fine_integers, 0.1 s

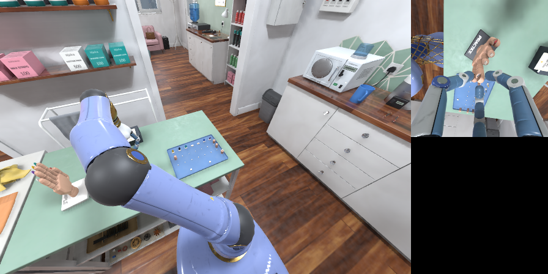R 501 259 247, 1 -2 -100, 96 -28 1, 25, tips 0 -21 146, 18 10 147, -18 10 147. Base. Camera 12 117 731, 62 -30 -72, -43 -90 0
50130,25854,24689,24944,18702,-120,2541,0,-2082,14642,1782,1017,14663,-1802,1035,14671,0,0,0

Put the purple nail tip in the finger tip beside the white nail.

50528,24137,26962,25025,18593,-124,2339,0,-1982,14642,1682,917,14663,-1602,935,14671,4,1,0
